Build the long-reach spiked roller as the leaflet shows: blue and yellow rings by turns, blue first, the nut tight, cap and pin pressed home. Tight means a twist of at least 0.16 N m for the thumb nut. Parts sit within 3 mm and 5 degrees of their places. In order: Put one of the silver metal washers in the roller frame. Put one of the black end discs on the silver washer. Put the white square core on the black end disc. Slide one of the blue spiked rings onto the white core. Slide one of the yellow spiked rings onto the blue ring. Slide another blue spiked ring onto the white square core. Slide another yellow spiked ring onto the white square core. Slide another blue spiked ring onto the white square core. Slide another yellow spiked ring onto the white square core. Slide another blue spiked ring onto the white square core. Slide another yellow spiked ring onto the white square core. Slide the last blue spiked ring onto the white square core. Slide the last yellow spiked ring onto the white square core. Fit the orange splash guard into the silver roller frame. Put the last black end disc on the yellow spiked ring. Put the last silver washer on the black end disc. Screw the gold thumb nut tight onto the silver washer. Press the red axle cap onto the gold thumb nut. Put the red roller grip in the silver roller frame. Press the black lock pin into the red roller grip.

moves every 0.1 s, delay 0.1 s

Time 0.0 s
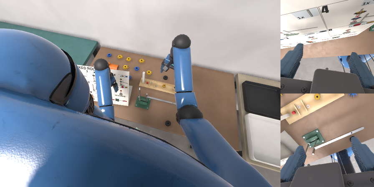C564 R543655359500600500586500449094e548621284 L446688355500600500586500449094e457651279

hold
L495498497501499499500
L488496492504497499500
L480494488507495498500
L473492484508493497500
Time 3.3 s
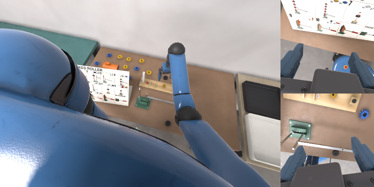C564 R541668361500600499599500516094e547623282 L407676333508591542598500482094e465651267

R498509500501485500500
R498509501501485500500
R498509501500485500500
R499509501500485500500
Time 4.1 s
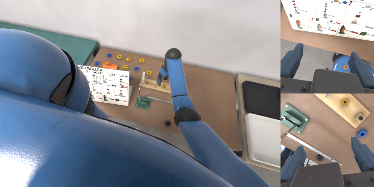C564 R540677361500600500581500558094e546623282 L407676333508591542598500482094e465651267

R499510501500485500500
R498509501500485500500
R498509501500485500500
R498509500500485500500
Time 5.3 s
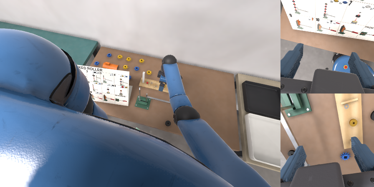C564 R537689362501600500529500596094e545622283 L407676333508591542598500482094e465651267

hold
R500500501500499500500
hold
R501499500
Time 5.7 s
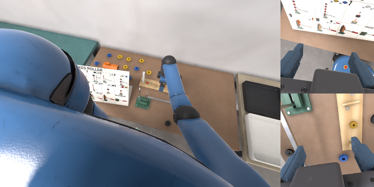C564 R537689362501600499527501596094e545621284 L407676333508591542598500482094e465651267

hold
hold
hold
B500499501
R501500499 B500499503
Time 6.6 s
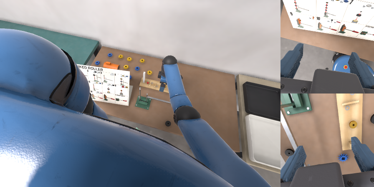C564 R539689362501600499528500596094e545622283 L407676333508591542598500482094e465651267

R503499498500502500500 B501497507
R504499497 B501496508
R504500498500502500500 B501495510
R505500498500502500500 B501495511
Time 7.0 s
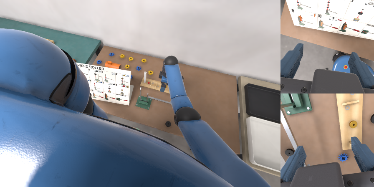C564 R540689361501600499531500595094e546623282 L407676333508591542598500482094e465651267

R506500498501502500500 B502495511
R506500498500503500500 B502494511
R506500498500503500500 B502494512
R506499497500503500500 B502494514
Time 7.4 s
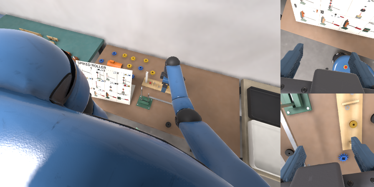C564 R543689360500600500534500594094e547624281 L407676333508591542598500482094e464651267

R506500496500503500500 B502493515
R507500496500503500500 B502492515
R508499496500503500500 B502492515
R508500496500503500500 B502492516
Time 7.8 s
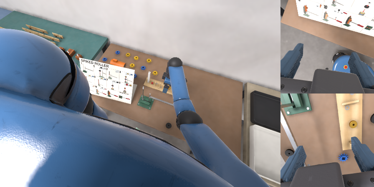C564 R546689359500600500539500592094e549626279 L407676333508591542598500482094e465651267

R508500496500503500500 B502492517
R508500496500504500500 B502492518
R508500496500504500500 B502491519
R508500495500504500500 B503490520
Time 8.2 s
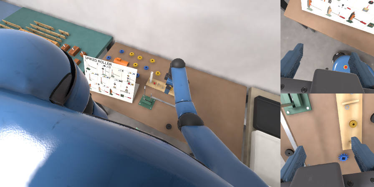C564 R549689357500600500544500590094e551628277 L407676333508591542598500482094e465651267

R509500494500504500500 B503490520
R510500494500504500500 B503490520
R509500495500504500500 B503490521
R508499494500504500500 B503490522
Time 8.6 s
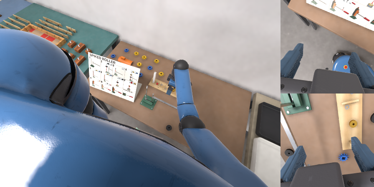C564 R553689355500600500550500587094e552630275 L407676333508591542598500482094e464651267

R509500493500504500500 B503490522
R509500493500505500500 B503489522
R509500494500505500500 B503489523
R509500493500504500500 B503489523
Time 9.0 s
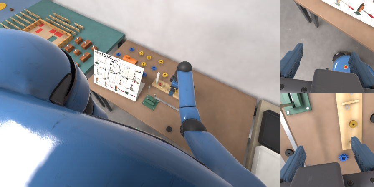C564 R558689352500600500556500583094e554633272 L407676333508591542598500482094e465651267

R510500492499505500500 B503489523
R510499492500505500500 B503488524
R509500492500505500500 B503488524
R508500492500505500500 B503488524
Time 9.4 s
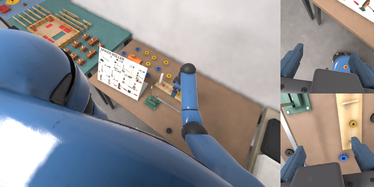C564 R562689348500600500562500579094e555635268 L407676333508591542598500482094e465651267

R509499492500505500500 B504488524
R509500491500505500500 B504488525
R509501491500505500500 B503489525
R509500491500505500500 B503488524
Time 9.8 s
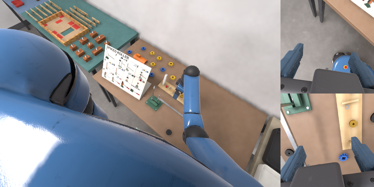C564 R565689344500600500568500574094e556637265 L407676333508591542598500482094e464651267

R508499491500505500500 B504488524
R508500491499505500500 B504488525
R508500491499504500500 B503488525
R508500490500504500500 B503488524
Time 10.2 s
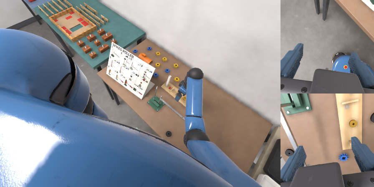C564 R569689340500600499573500568094e558639262 L407676333508591542598500482094e464651267

R508500490500505500500 B503489524
R507500490500505500500 B503489524
R506500490500505500500 B503488524
R506500490500505500500 B503488523
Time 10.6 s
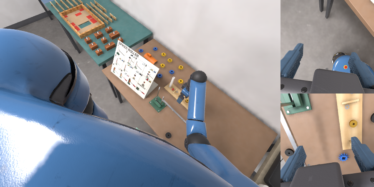C564 R573689336500600500578500563094e559641258 L407676333508591542598500482094e465651267

R507500491500505500500 B503489523
R507500490500505500500 B503489523
R506500491500504500500 B504489523
R505499491500504500500 B503489522
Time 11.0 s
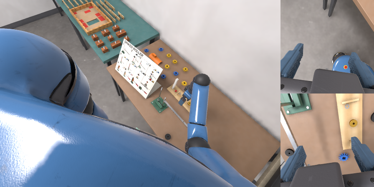C564 R575689332500600500582500557094e559643254 L407676333508591542598500482094e464651267

R505500490499504500500 B503490521
R505500490500504500500 B503490521
R505499491500504500500 B503490521
R505500491500504500500 B502490520
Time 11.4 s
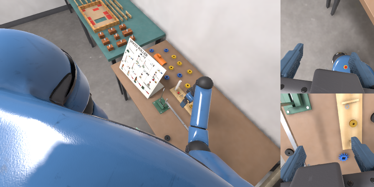C564 R578689328500600500586500551094e560644251 L407676333508591542598500482094e465651267

R505500491500504500500 B503491519
R504500492500504500500 B503491519
R503500492500504500500 B502491518
R503500492499504500500 B502491517
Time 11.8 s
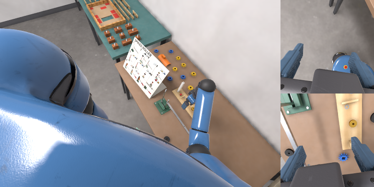C564 R580689324500600500589500546094e560646248 L407676333508591542598500482094e464651267

R503499492500503500500 B502492517
R503500492500503500500 B502493516
R503500493500503500500 B502493515
R503500494500503499500 B502493515
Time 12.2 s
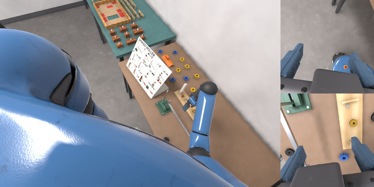C564 R581689320500600500591500542094e560646245 L407676333508591542598500482094e465651267

R503500494500503500500 B502493514
R502500494500502500500 B502494512
R502500494500502500500 B502494512
R501500494500502500500 B501494511
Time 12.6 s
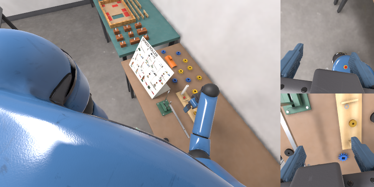C564 R582689318500600500593500538094e559647243 L407676333508591542598500482094e464651267

R501500495500502500500 B501495510
R501499495500502500500 B501496509
R501499496500502500500 B501496508
R501500497 B501496507
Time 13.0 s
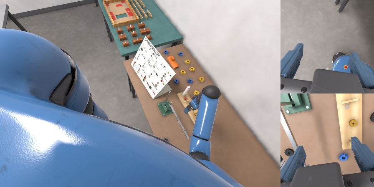C564 R583689316500600500594500535094e559648241 L407676333508591542598500482094e465651267

R501500497499501500500 B501497507
R501500497 B501498506
R501500498500501500500 B501498505
R500500498 B501498503
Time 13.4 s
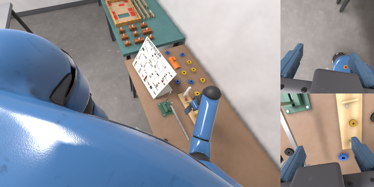C564 R583689315500600500594500534094e559648241 L407676333508591542598500482094e464651267

R500500499500501500500 B500499502
hold
B500499501
hold
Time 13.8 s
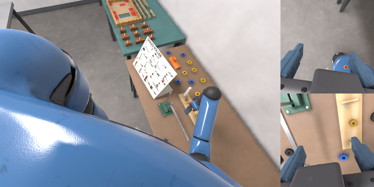C564 R583689314500600499594500533094e559648240 L407676333508591542598500482094e465651267

hold
hold
R504508504500500500492
R508517508500500500480
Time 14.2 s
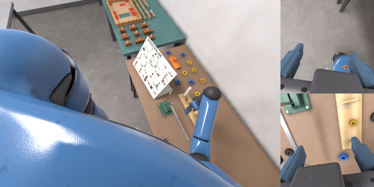C564 R584691315500600499594500533094e559648241 L407676333508591542598500482094e464651267

R511524511
R513528514500500500476
R515529515
R516529515501500500487
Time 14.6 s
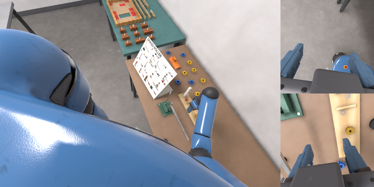C564 R589703321499600499594501533062e562646246 L407676333508591542598500482094e465651267

R516530514
R515530514501500499490
R514528514
R512524513501500499495
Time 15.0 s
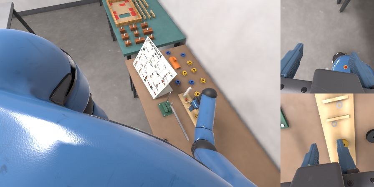C564 R596716327500600499594500533039e567641255 L407676333508591542598500482094e465651267

R509518510
R507513507
R504506503500500500500
hold
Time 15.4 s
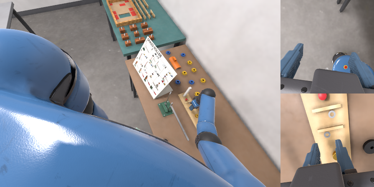C564 R599723330500600500594500533034e570638260 L407676333508591542598500482094e464651267

hold
R499500500
hold
R500501500500500500503
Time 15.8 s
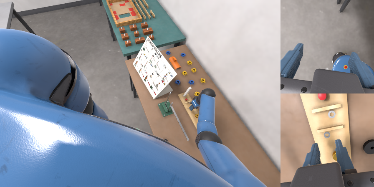C564 R599723330500600500594500533034e570638261 L407676333508591542598500482094e465651267

R501505501
R500511501500500500495
R500517500
R500519501501500500490
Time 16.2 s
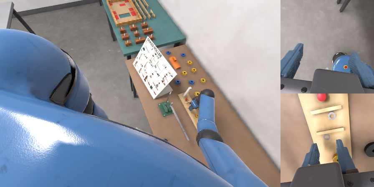C564 R599728331500600500594500533037e571636264 L407676333508591542598500482094e465651267

R500515501
R500510500
R500505500
hold
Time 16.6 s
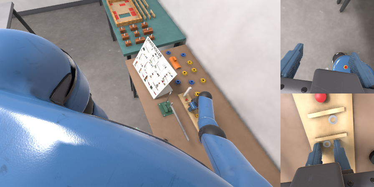C564 R599733331500600500594500533027e573633267 L407676333508591542598500482094e464651267

hold
R500499500
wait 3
R500500500
R500501500
R500501500
R500501500
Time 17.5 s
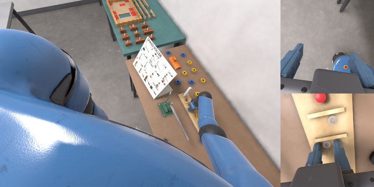C564 R599733331500600501594500533027e573632268 L407676333508591542598500482094e465651267

R500501500
R500501500
R500501500
R500501500
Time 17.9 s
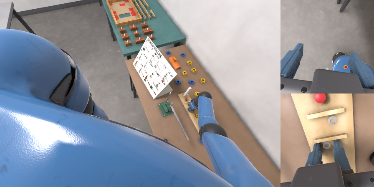C564 R599733331500600501594500533027e573632268 L407676333508591542598500482094e464651267

hold
R500501500
hold
R500500500
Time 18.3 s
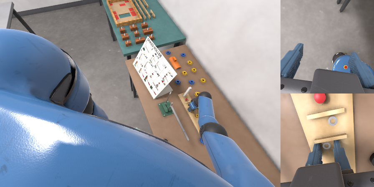C564 R599734331500600500594500533027e574631269 L407676333508591542598500482094e465651267

hold
hold
hold
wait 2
R500500500500500500496
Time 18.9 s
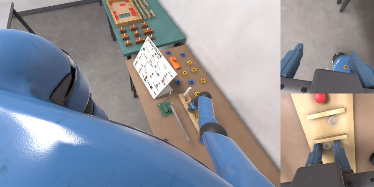C564 R599733331500600500594500533027e573632269 L407676333508591542598500482094e465651267

hold
hold
hold
R500500500500500500496
hold
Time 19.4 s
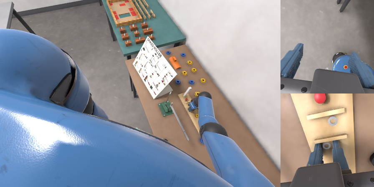C564 R599733331500600500594500533019e573631269 L407676333508591542598500482094e465651267

R500500500500500500496
hold
R500500500500500500496
hold
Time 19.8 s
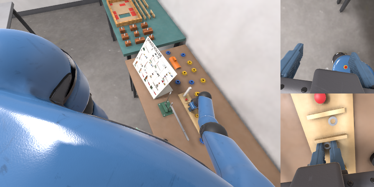C564 R599733331500600500594500533014e573631269 L407676333508591542598500482094e465651267

R500500500500500500496
R500500500500500500505
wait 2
R500499500 L500499500
R500494500e499495499 L500493500e500494500
R500487499e500486500 L500486500e500486500
R500483499e500482501 L500484500e501482500
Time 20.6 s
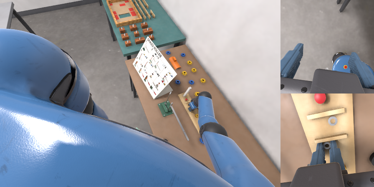C564 R599733331500600500594500533014e573630269 L407675333508591542598500482094e464650267

R500486499e500485501 L500488499e501486500
L500494499
hold
hold
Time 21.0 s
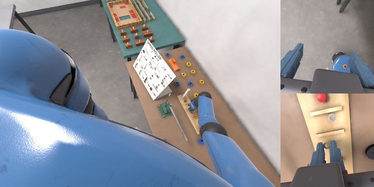C564 R599734331500600500594500533014e573631269 L407676333508591542598500482094e465651267

hold
hold
R498489500
R495478501
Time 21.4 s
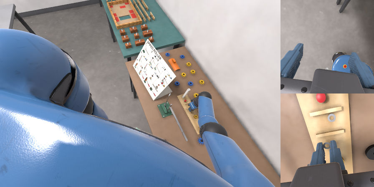C564 R599733331500600500594500533014e572633267 L407676333508591542598500482094e464651267

R492470500
R491463501
R490461502
R489463503
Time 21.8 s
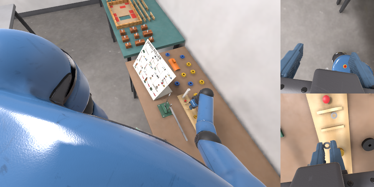C564 R596718332500600501594499533014e568639259 L407676333508591542598500482094e465651267

R485465504
R481467506
R478470508
R475471510
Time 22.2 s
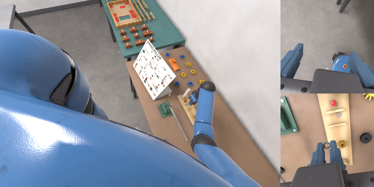C564 R589703334500600501594500533014e564640258 L407676333508591542598500482094e464651267

R473472511
R472473512499500500500
R472473512
R473473512
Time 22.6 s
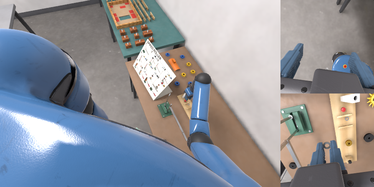C564 R577691339501600500594500533014e560639262 L407676333508591542598500482094e465651267

R475475510
R477478508
R483483507
R488488505
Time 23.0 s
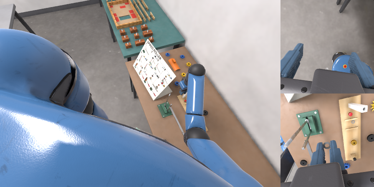C564 R566680343501600500594500533014e557637266 L407676333508591542598500482094e465651267

R494494503
hold
hold
hold
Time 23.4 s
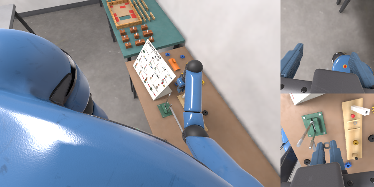C564 R564678344500600500594500533014e556636267 L407676333508591542598500482094e465651267

R494499498
R487499497
R481498496
R477498495
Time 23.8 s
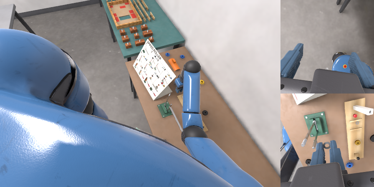C564 R559678343500600500594500533014e554637266 L407676333508591542598500482094e464651267

R475499495
R476499496
R482499497
R489499498
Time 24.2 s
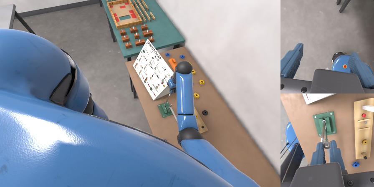C564 R549677342501600500594500533014e550638264 L407676333508591542598500482094e465651267

R495499499
hold
hold
R500502498
R500504497
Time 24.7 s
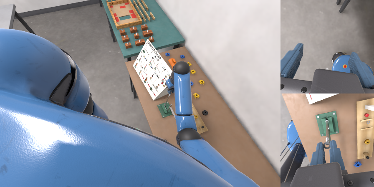C564 R548677341500600500594500533014e550638264 L407676333508591542598500482094e464651267

R501506496
R502507496
R502506497
R501503498
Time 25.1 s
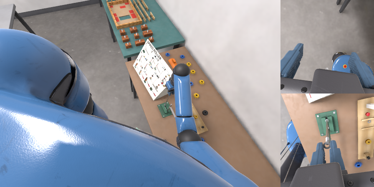C564 R548680340500600500594500533014e550639262 L407676333508591542598500482094e465651267

R500501499
hold
hold
R500500500
R500501500
